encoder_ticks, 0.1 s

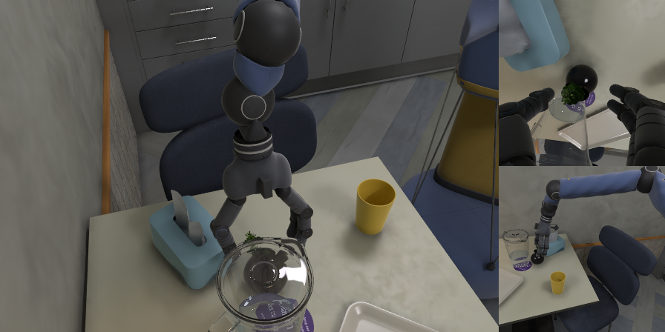R joints -61 138 53 85 -59 23 -6, 929 -359 113, 19 18 -96, -78 63 -3, 97, tips 0 -61 177, 15 59 178, -15 59 178. Torso joints 494. Camera 1302 -130 716, -60 -40 -69, -52 86 -5
1355,3615,2650,3013,1380,2306,1975,97,0,-61,177,15,59,178,-15,59,178,494

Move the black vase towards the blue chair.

1352,3596,2653,3029,1408,2294,1956,98,0,-62,176,15,59,178,-15,59,178,494
